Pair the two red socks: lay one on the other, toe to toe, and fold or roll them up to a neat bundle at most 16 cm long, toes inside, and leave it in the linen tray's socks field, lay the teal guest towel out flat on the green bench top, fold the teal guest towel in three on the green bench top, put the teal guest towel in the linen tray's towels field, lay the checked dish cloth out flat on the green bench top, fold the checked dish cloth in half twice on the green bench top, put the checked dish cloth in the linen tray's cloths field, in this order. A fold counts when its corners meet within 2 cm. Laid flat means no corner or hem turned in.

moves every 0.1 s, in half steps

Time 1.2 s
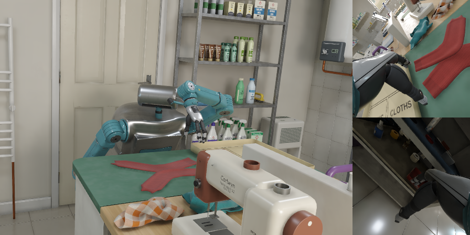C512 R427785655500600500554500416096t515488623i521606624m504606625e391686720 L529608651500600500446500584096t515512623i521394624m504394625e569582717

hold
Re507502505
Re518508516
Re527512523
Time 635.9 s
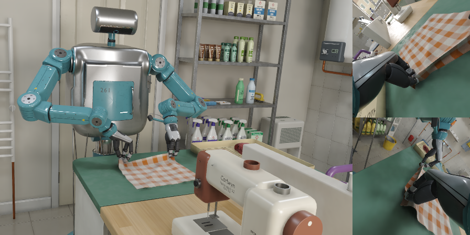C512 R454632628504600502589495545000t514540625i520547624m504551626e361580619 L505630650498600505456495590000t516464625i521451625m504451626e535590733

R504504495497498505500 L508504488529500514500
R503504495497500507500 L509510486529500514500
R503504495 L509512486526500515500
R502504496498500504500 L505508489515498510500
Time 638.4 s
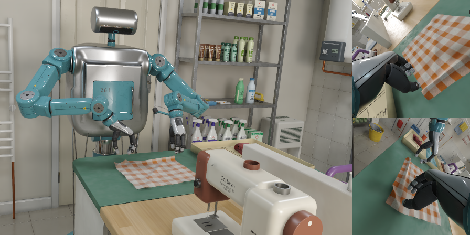C512 R455621624500600500598500521031t515524625i521570625m504569625e360577617 L510621646496599510456489589031t515476624i521430626m504430625e537587726

R503470470500530500500 L519468483489500495500
R502480481500518500500 L512480488e509486495
R501492494 L504494495
hold
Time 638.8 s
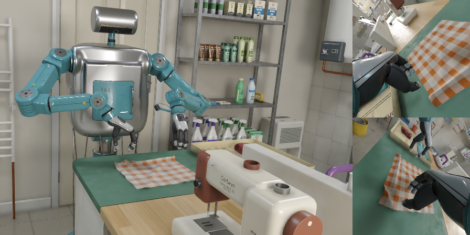C512 R455617620500600500600500507031t515524625i521570625m504569625e360575616 L513617644498600505456495589031t515476624i521430626m504430625e539584725

L500500500
R499502502498502499500 L499500502
R497504507499512497500 L493504510496500498500
R495506515499522493500 L489506519491500496500
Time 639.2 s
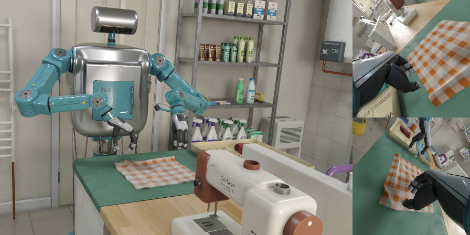C512 R455617621501600500600499504031t515524625i521570625m504569625e359576617 L512617644499600504456496589031t515476624i521430626m504430625e539584726

R492508521498528490500 L487510523489500495500
R492512521498530490500 L487512523491500496500
R494516517497530492500e483526521 L488516521491500496500
R496518513499530493500 L489518519489500495500
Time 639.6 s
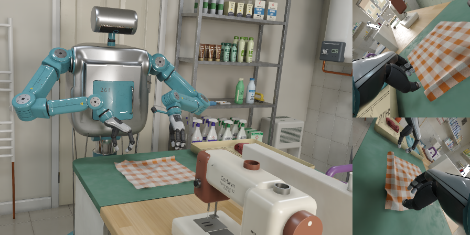C512 R454619625507600497598493482031t515524625i521570625m504569625e355582621 L510620649502600496456504590031t515476624i521430626m504430625e538585733

R497520512499528493500 L490520517489500495500
R497522510497528492500 L489518515491500496500
R496520509498530490500 L490520511491500496500
R497522507498528490500 L492522507489500495500
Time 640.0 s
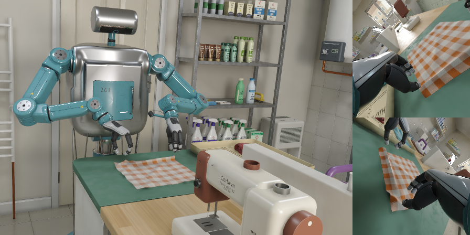C512 R453624627512599494591486461031t515524625i521570625m504569625e353589628 L508624652506599489456513589031t515476624i521430626m504430625e537587739

R497524505497522492500 L495526506491500496500
R496528503496516494500 L497528505493500497500
R496534500495512496500 L498532504495500497500
R496534498495510496500 L498534504495500497500
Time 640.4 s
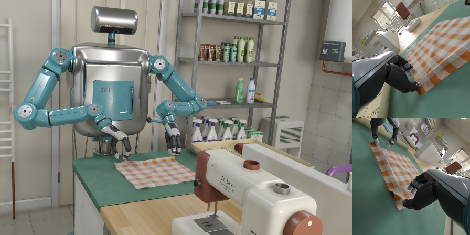C512 R453630627516598490584481450031t515524625i521570625m504569625e352595635 L507630652508598483456519588031t515476624i521430626m504430625e534588743

R498522499497506496500 L499522502
L500508500
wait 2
L500500500
hold
R500502500 L500502500
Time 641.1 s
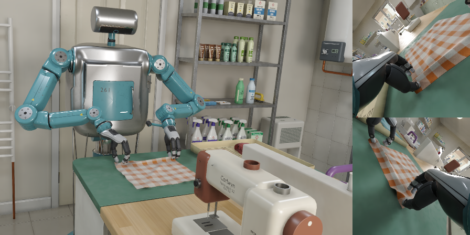C512 R453633627518598489583479448031t515524625i521570625m504569625e351596637 L507632653509598481456521588031t515476624i521430626m504430625e533589744

hold
R500502500 L500504500
R500502500
hold
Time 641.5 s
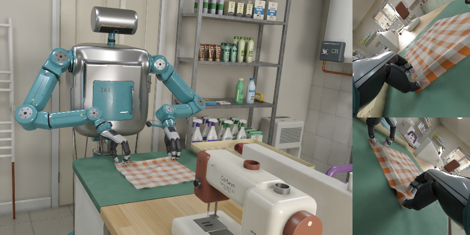C512 R453633627518598489583479448031t515524625i521570625m504569625e351596637 L507633653509598482456520588031t515476624i521430626m504430625e533589744

R500502500
hold
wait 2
L499502502
R496502503 L497502507
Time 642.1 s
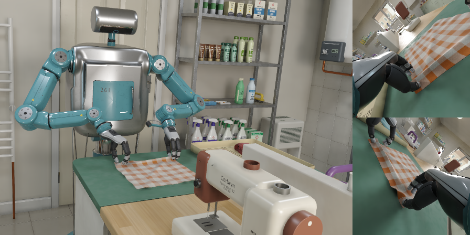C512 R453633627518598489583479448031t515524625i521570625m504569625e351596637 L507633653509598482456520588031t515476624i521430626m504430625e533589745

R494502504 L495502511
R493502505 L494502513
R494502504 L494502513
R494502504 L494502513
